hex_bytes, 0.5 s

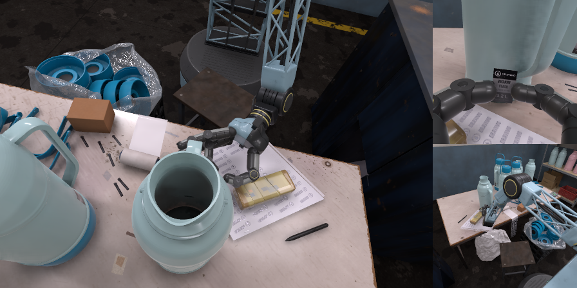R 70 530 226, -56 17 -81, -83 -8 56, 16, tips 0 -22 157, 30 112 166, 0 17 159, -30 113 166. Camera 1237, 10 85 51, 99 -12 0

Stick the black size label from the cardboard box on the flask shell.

6D57A59347C698080AEB18008008008008008008007E080D800800800
